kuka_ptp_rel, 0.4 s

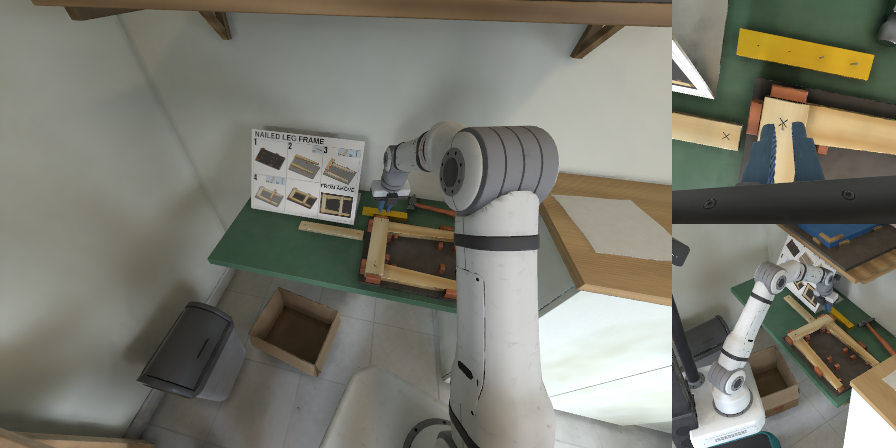R joints -32 38 88 0 43 -1, 605 341 932, 16 11 -98, 53 -84 0, 14. Torso joints 477. Base. Head 29 47. Camera -7 189 1508, 60 33 -73, 49 -87 0

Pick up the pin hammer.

PTP_REL {A1 2.31, A2 -0.85, A3 -1.77, A4 0.15, A5 2.78, A6 -6.03}
GRIP(39.7)
